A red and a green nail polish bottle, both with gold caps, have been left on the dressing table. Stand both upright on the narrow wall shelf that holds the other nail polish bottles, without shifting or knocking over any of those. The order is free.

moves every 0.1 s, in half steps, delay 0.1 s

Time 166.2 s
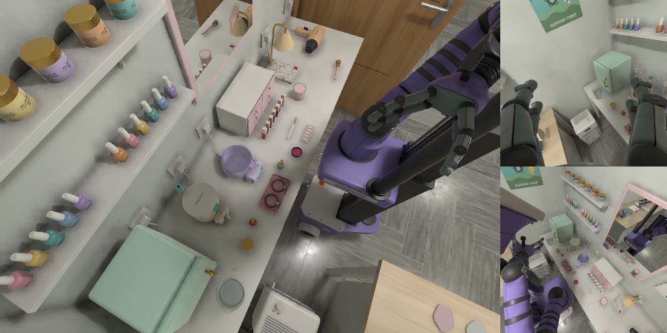C566 R572595305430534437443527578126t518426647i518574647m482574647r482426647e665606404

hold
R494506500503500500500t500506500i500494500m500494500r500506500
R486514498507500498500t500512500i500489500m500489500r500511500
R486514498507500498500t500511500i500489500m500489500r500511500
R493506499t500509499i500490499m500490499r500511499
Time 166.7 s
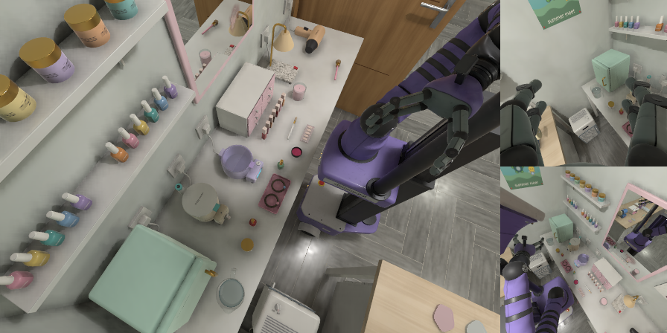C566 R570597305430537438443525579114t518435647i518565647m482565647r482435647e664605403

Rt500506500i500489500m500489500r500511500
Rt500505500i500489500m500489500r500511500
Rt500506500i500488500m500488500r500512500
Rt500507500i500489500m500489500r500511500
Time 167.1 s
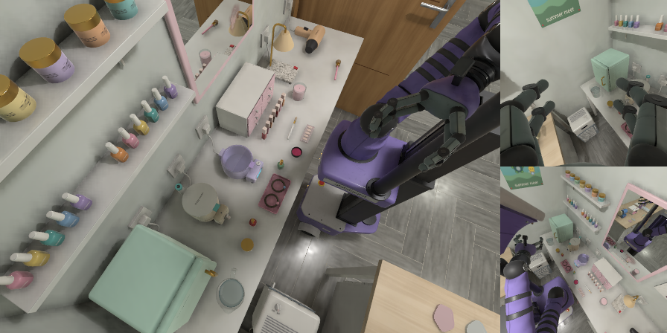C566 R569598305430537439444524579093t518443647i518552647m482552647r482448647e664604403

Rt500508500i500489500m500489500r500511500
Rt500508500i500488500m500488500r500512500
Rt500508500i500488500m500488500r500512500
Rt500509500i500488500m500488500r500512500
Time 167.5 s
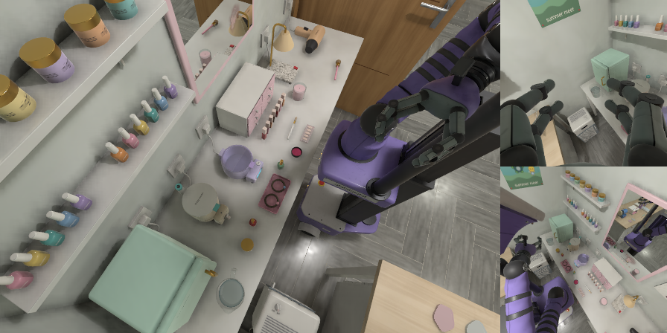C566 R569598305430537439443524579070t518453647i518539647m482539647r482462647e664604403

Rt500509500i500488500m500488500r500512500
Rt500511500i500493500m500493500r500505500
Rt500512500i500494500m500494500r500506500
Rt500512500i500496500m500496500r500504500
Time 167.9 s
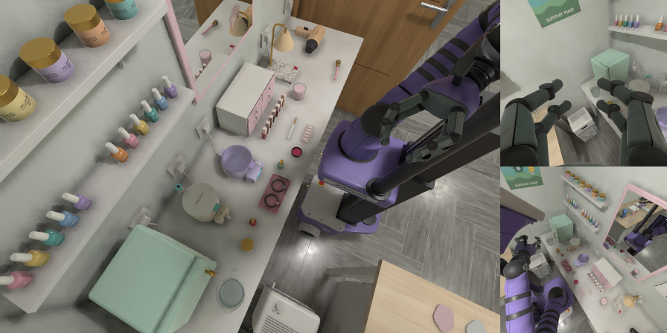C566 R570598305430537439443524579046t518465647i518527647m482527647r482473647e664604403

Rt500502500i500494499m500494499r500506499
Rt500511497i500481494m500481494r500520494
Rt500504500i500499500m500499500r500501500
R499502499501500499500t500510498i500490497m500490497r500510497
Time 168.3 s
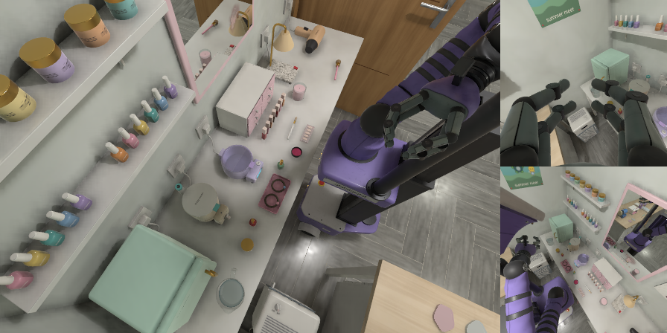C566 R570598305430537439443524579023t518476646i518515644m482515644r482485644e664604403

R493510499504500498500t500499502i500509503m500509503r500491503
R484520497510500498500t500498501
R477530496515502498500
R470542495520502496500e476474484
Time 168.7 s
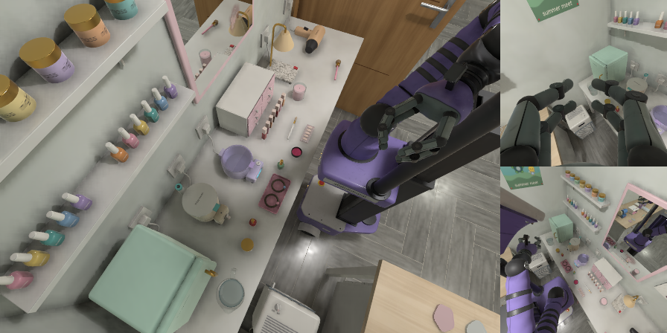C566 R568600305431540440444522580025t518478647i518519646m482519646r482481646e662603402

R464554495527500494500r500498500e465468482
R456566498531500493500e462464474
R455576500536500492500e457460467
R453586504541500491500e450458463
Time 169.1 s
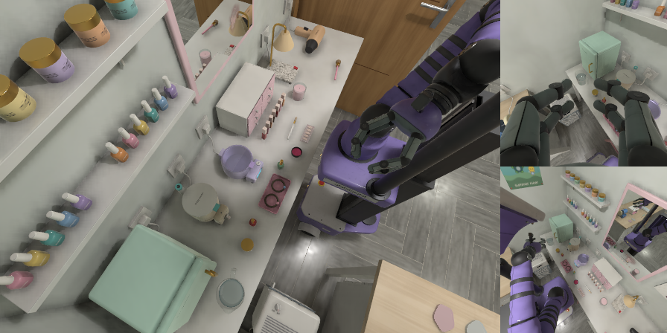C566 R558615304433556452445505583030t518477647i518523647m482523647r482477647e656596397

R451594507543498490500e441458458
R451600513548494489500e435458453
R456604520550492486500e429460450
R460608526551490484500e422464447
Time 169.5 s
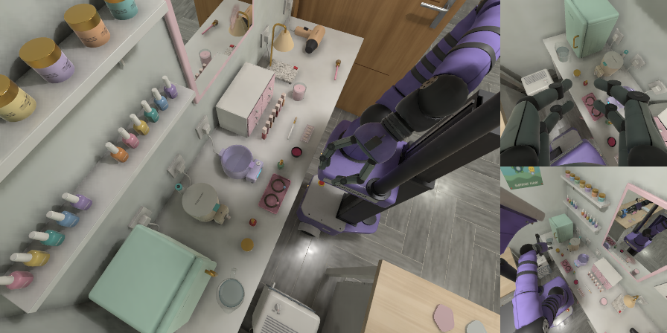C566 R549634306438573470443484580030t518477647i518523647m482523647r482477647e643586388

R465610530554488484500e416468444
R468610536554486484500e410474442
R473606540554482481500
R479604545555480480500
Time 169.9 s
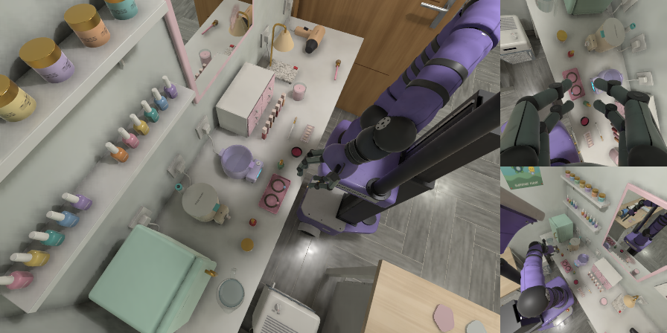C566 R540662315451587502431460560030t518477647i518523647m482523647r482477647e624579375

R483600546554478478500
R487594548551476479500
R492588549548474479500
R496582547545474476500
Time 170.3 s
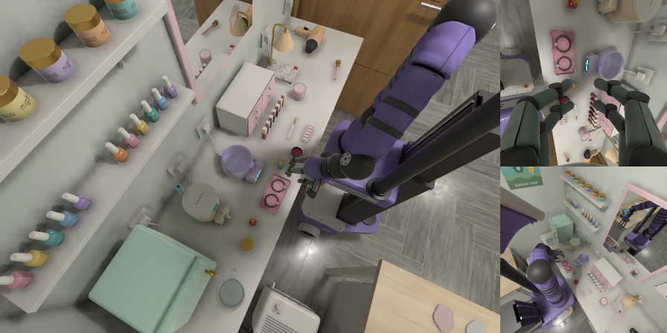C566 R537684327463588531415454527030t518477647i518523647m482523647r482477647e602578362

R500576545543474476500
R501570541540472476500
R502564540536472478500
R503558535531474480500e426536463
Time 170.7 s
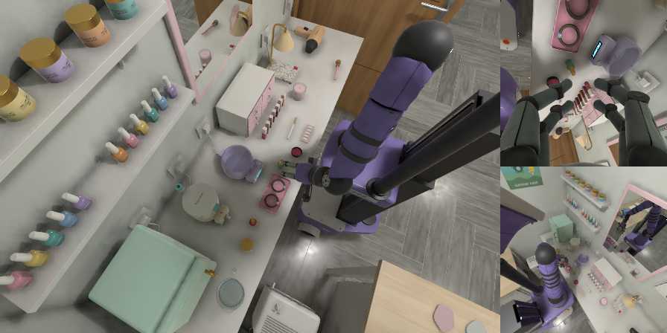C566 R537699336469581549406465498030t518477647i518523647m482523647r482477647e583583350

R505552531529476480500e430538470
R504546528526478480500e442538472
R506540524522480482500e450534475
R507534519516482485500e458530478
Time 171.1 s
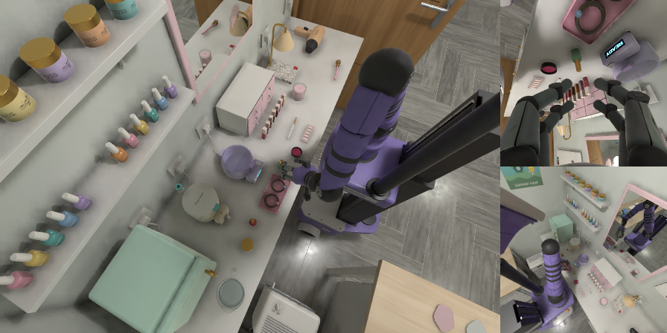C566 R538711344471573562405484474030t518477647i518523647m482523647r482477647e568592342

R507528517513484488500e466526484
R505522512511488491500
R503516508507492493500
R502510504504496496500
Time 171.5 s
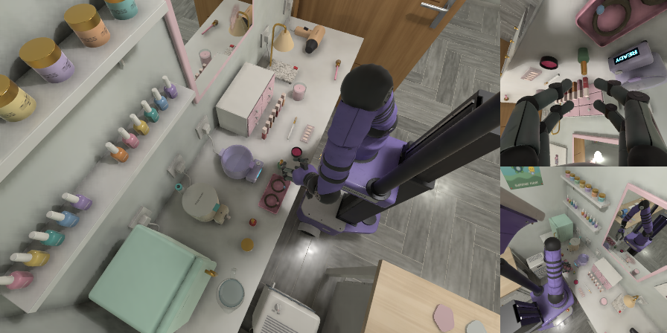C566 R539718348470569566408498461030t518477647i518523647m482523647r482477647e560598338

R500504503503498497500
R500500500
hold
hold
R500500500
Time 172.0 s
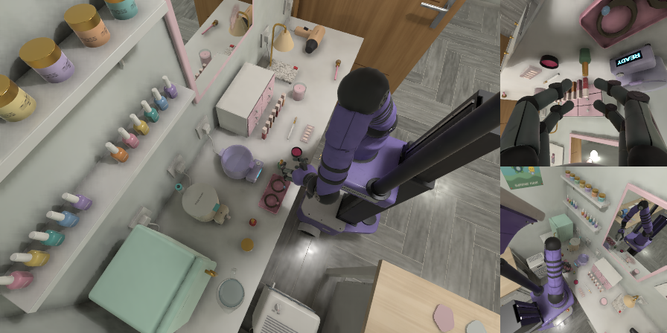C566 R539719348470568567409500459030t518477647i518523647m482523647r482477647e558599337

R499504504503500503500
R496510507509500505500
R494514510515500508500
R491520513519500509500
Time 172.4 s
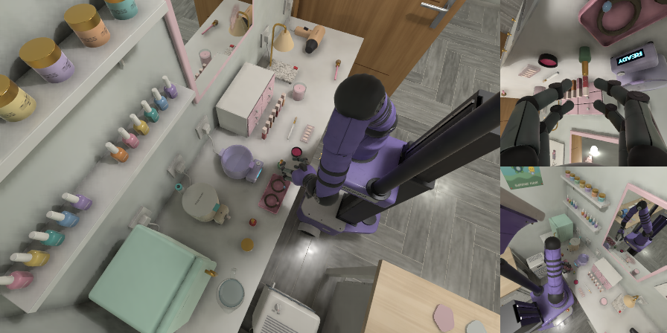C566 R538720349469564570409500459030t518477647i518523647m482523647r482477647e557601335

R490526520523500510500
R487530523526500513500
R487530523525500511500
R487528523523498510500
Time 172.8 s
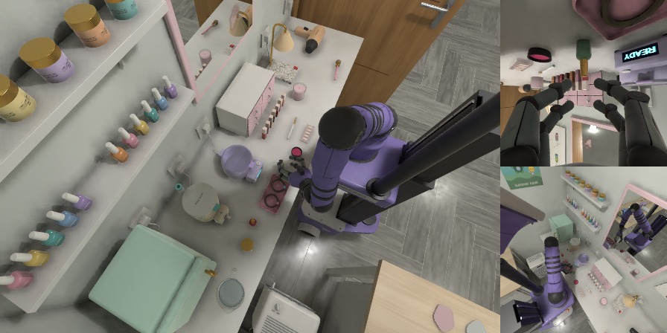C566 R536726354464548580409500460030t518477647i518523647m482523647r482477647e550614324

R489526525519500509500
R491522522515500508500
R491516519510500506500
R492510515506500502500
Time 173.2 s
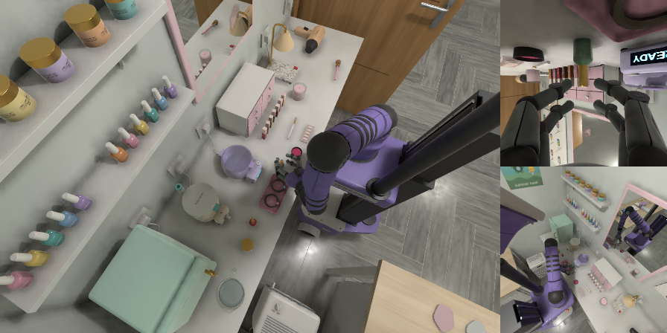C566 R533731360462534586409499460030t518477647i518523647m482523647r482477647e545627316

R496506507
R500502503
hold
hold
R499500504t500503500i500497500m500497500r500503500
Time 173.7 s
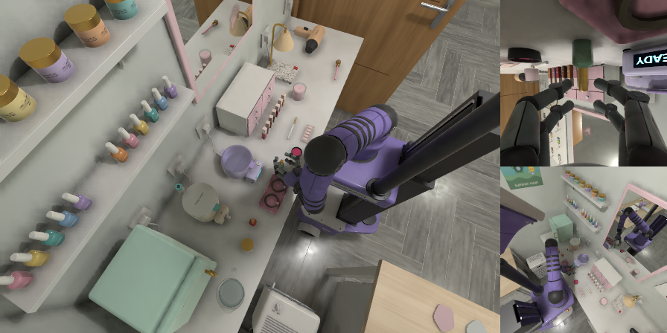C566 R532732361462532586409500460030t518477647i518523647m482523647r482477647e544630315

R498502509t500509500i500494500m500491500r500509500
R499502507501500501500t500511500m500494500r500511500
Rt500506500i500494500m500494500r500506500
Rt500504500i500494500m500495500r500505500
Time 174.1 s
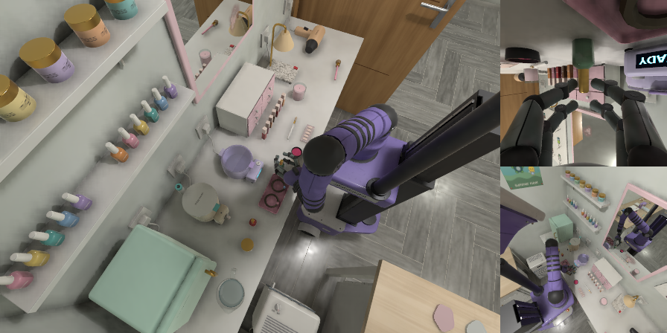C566 R532733362461532587409499460016t518486647i518518647m482516647r482485647e544631315

Rt500503499i500496499m500496499r500504499
Rt500507498i500492497m500491497r500509497
hold
hold
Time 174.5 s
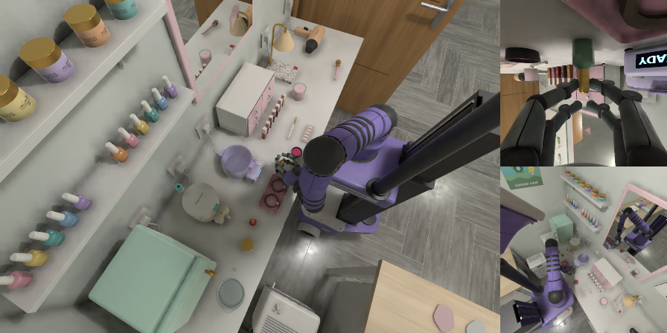C566 R532733362461532587409499460010t518488647i518514647m482510645r482491645e544631315

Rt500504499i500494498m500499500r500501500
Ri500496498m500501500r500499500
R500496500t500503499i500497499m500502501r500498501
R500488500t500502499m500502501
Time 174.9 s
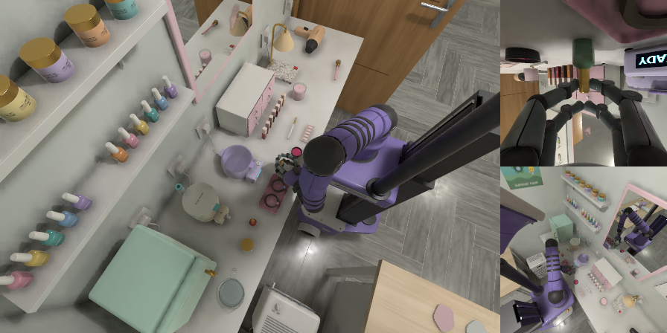C566 R532732362461532587409499460010t518489647i518515647m482508645r482493645e544631315

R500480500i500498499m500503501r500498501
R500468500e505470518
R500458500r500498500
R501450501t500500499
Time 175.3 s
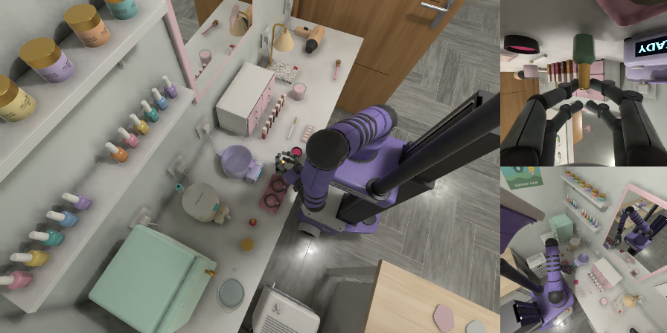C566 R532727362461532587409499460008t518490646i518514646m482511646r482491646e545626317

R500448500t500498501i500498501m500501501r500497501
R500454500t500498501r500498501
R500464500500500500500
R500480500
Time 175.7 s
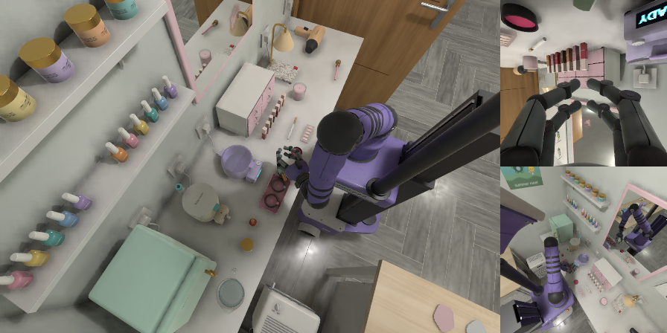C566 R532716362461532586409499459008t518488647i518512647m482512647r482488646e549616322

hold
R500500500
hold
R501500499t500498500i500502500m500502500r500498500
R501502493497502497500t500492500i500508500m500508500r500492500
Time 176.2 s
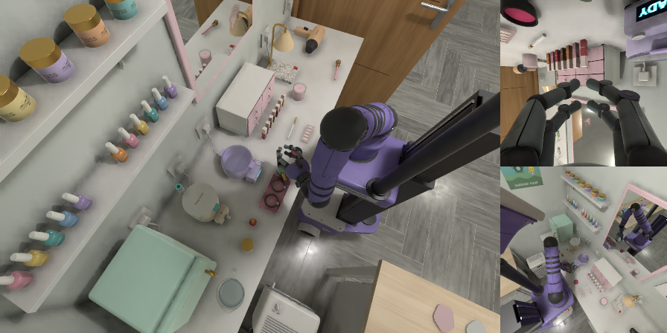C566 R532715362461532586409499459008t518488647i518512647m482512647r482488646e551613324

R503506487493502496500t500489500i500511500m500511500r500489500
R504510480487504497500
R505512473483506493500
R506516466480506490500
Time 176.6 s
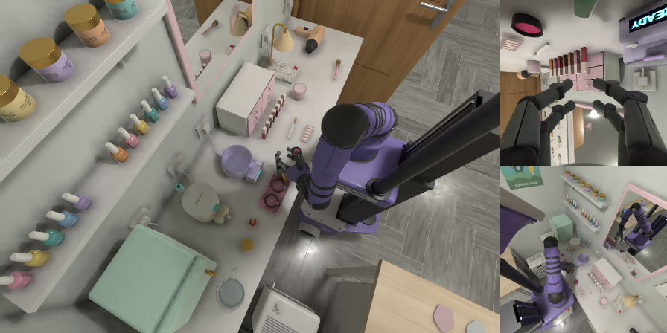C566 R533717358464539585408499462028t518477647i518522647m482522647r482478647e551612325

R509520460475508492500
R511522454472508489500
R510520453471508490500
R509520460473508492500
